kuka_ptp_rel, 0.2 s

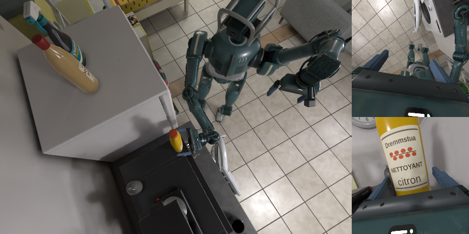R joints 74 -6 -62 43 -53 -102 79, 670 -164 352, 45 -84 31, -88 -47 -1, 110. L joints 164 23 -137 65 -31 115 -154, 386 229 550, 0 0 -100, 0 -100 0, 110. Torso joints 450. Camera 785 -69 1215, -27 -16 -95, -29 95 -7

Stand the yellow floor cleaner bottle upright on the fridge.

R: PTP_REL {A1 -0.04, A2 0.06, A3 -0.02, A4 0.12, A5 -0.02, A6 -0.04, A7 -0.04}
R: GRIP(104.8)
